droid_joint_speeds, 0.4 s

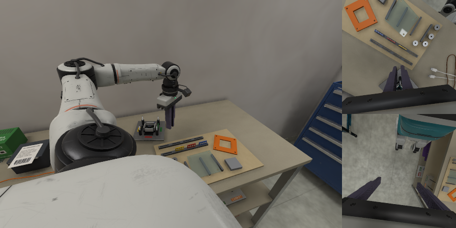R joints 125 30 -89 100 -56 102 -106, 371 -104 1206, 0 0 -100, 0 100 0, 128. L joints 69 105 -74 98 -86 85 -60, 286 604 974, 0 1 -100, -79 -61 0, 14. Torso joints 404. Base. Head 70 33. Camera 100 84 1394, 29 79 -54, 94 -34 0

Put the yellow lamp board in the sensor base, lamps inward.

[0.00, 0.00, 0.00, 0.00, 0.00, 0.00, 0.00, 0.00, -0.05, -0.05, 0.05, 0.25, -0.02, -0.02, 1.03, 0.89, 0.000, 0.000, 0.000, 0.000, 0.00, 0.00]
